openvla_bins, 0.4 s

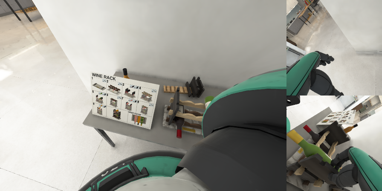R 429 44 496, 4 40 91, -97 -20 14, 7, tips 15 36 124, 24 58 125, 6 58 125, -11 43 56, -22 42 51. L -532 -91 180, -1 62 78, 45 70 -55, 96, tips 15 12 123, 21 -106 124, 4 -106 125, -13 -107 122, -28 -104 102. Base. Head -27 50. Camera 657, 1 -62 -78

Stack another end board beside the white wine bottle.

128 137 138 128 128 128 0 128 128 128 128 128 128 128 128 128 128 128 128 128 128 128 128 128 128 128 128 128 255 128 128 128 128 128 128 128 128 128 128 128 128 128 128 128 128 128 128 128 128
